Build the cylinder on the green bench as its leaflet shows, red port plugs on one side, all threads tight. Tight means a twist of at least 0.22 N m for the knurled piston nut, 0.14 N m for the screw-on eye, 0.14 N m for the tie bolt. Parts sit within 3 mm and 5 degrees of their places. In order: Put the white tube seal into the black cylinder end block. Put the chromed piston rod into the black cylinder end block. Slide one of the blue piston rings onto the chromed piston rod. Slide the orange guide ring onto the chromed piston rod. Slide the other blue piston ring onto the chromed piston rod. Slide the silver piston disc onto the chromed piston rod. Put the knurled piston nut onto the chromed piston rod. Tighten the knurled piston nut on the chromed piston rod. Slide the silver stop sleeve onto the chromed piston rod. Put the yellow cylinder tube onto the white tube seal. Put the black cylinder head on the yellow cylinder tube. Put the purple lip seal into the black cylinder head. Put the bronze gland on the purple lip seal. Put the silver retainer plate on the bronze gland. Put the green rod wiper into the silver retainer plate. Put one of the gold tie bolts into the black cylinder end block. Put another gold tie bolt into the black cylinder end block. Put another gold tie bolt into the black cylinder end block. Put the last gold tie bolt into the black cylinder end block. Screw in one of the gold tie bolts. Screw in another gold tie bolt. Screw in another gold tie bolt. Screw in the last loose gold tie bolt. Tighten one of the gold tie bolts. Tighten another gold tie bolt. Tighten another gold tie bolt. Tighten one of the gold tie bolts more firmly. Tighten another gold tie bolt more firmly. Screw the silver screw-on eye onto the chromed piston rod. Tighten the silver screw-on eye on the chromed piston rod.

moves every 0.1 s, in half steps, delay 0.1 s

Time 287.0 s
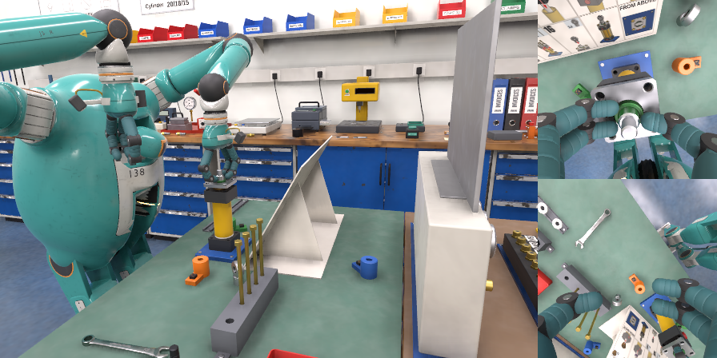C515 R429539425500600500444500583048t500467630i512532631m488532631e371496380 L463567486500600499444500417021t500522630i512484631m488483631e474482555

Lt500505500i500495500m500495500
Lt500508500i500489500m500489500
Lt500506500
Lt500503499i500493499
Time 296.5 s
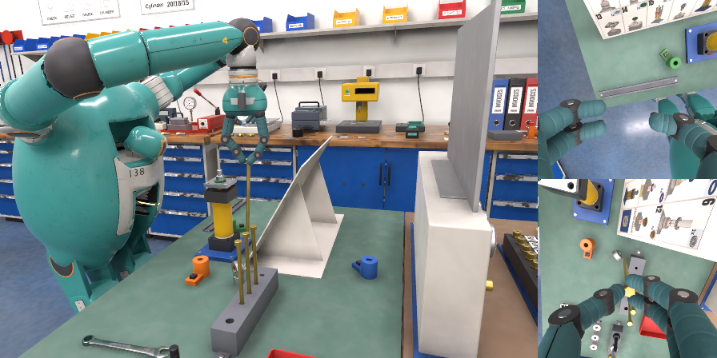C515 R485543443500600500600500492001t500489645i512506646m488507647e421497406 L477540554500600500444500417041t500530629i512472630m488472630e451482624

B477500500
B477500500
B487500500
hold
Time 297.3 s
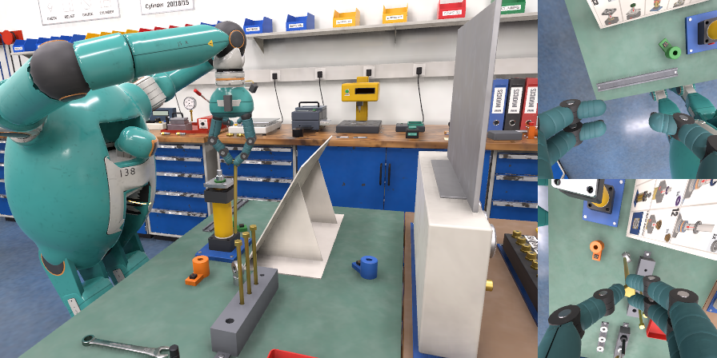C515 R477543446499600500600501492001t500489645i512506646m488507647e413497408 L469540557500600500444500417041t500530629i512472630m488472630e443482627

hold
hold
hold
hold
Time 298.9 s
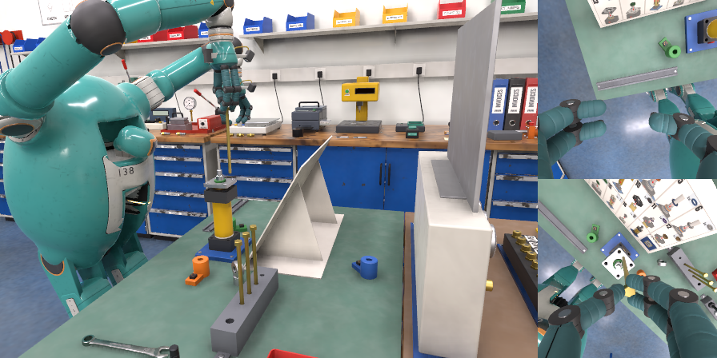C515 R470519487502600496551496414001t500489645i512506646m488507647e421478433 L469540557500600500444500417041t500530629i512472630m488472630e443482627

R498512518
hold
R500500500500500500500 L500500500
hold
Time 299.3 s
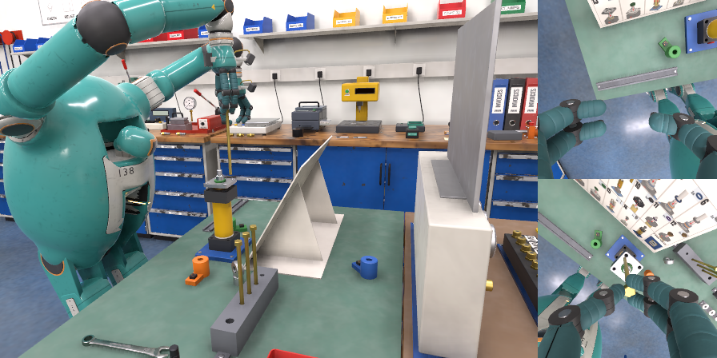C515 R470521490502600496543496410001t500489645i512506646m488507647e422478436 L469540557500600500444500417041t500530629i512472630m488472630e443482627

hold
R502504501498500499500
R504508499
R504510499498500499500
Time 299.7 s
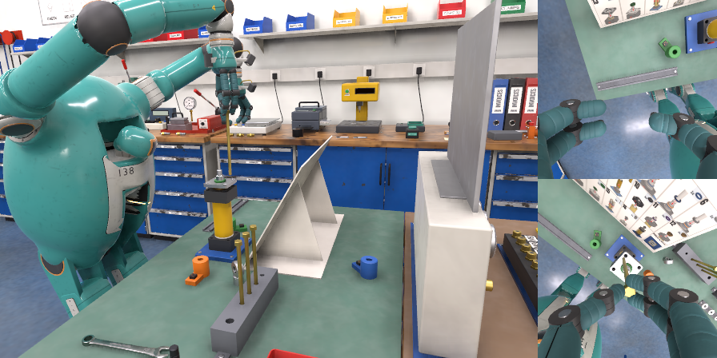C515 R470521490502600495543495410001t500489645i512507646m488507647e422478437 L469540557500600500444500417041t500530629i512472630m488472630e443482627

R502508501
hold
R500500500
hold
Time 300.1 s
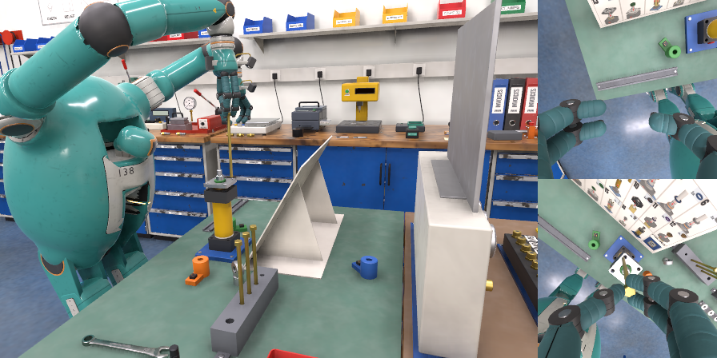C515 R471523490502600495543494410001t500489645i512507646m488507647e423479437 L469540557500600500444500417041t500530629i512472630m488472630e443482627

hold
R503500499
R504502499t500508496i500494497m500490495
R505504498
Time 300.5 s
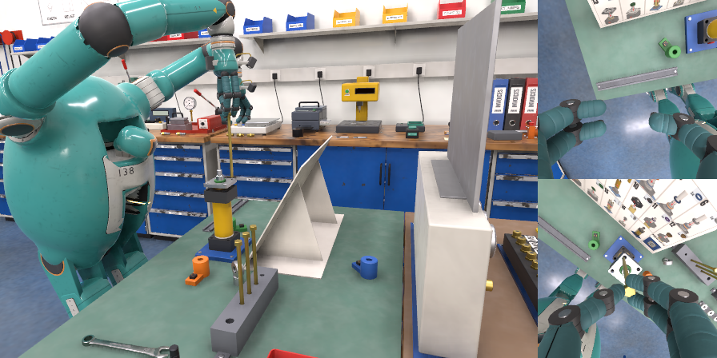C515 R471523490502600495543494410001t500489645i512507646m488507647e423479437 L469540557500600500444500417041t500530629i512472630m488472630e443482627

R503508499
R501510498
R500512500
R500510500
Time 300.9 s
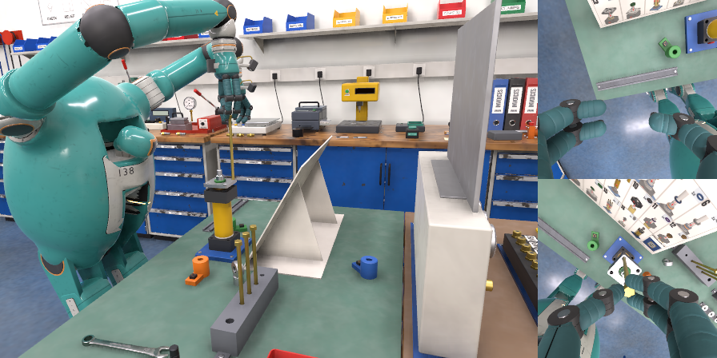C515 R472525490502600495543494410000t500489645i512506646m488507646e423480437 L469540557500600500444500417041t500530629i512472630m488472630e443482627

R500510500
R500510500
R500512500
R500512500
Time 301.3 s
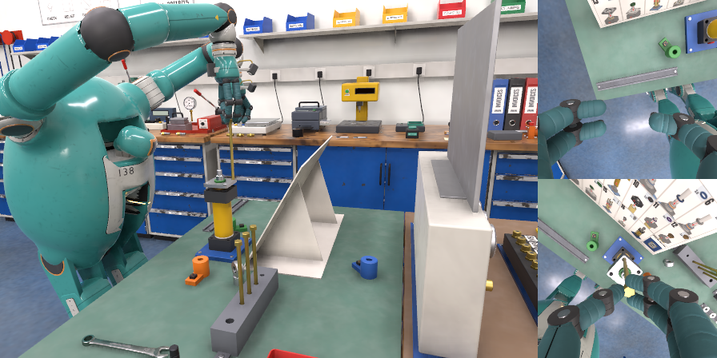C515 R472527490502600495543494410001t500489645i512506646m488507646e423481436 L469540557500600500444500417041t500530629i512472630m488472630e443482627

R500512500
R500510500
R502510501
hold
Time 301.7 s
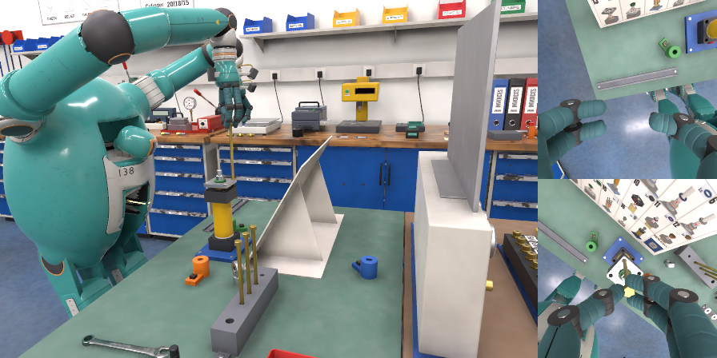C515 R472530490502600495543494410000t500489645i512506646m488507646e424482436 L469540557500600500444500417041t500530629i512472630m488472630e443482627

R500502500
hold
hold
R500526500
R499554502499500497500e505518491
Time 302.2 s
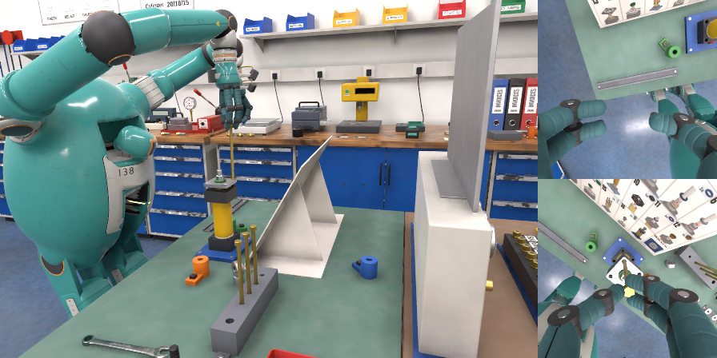C515 R472531490502600495543494410000t500489645i512506646m488507646e424483436 L469540557500600500444500417041t500530629i512472630m488472630e443482627

R497568501e506522489
R496570499
R498572499
R499570502
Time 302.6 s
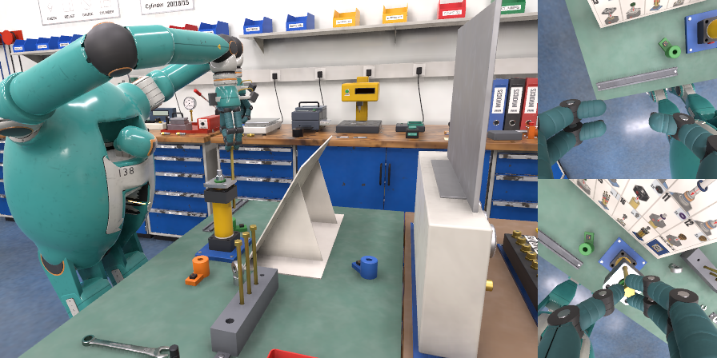C515 R471546490503600494543493410000t500489645i512506646m488507646e425488433 L469540557500600500444500417041t500530629i512472630m488472630e443482627

R499558502
R497544501
R499530502
R499522502
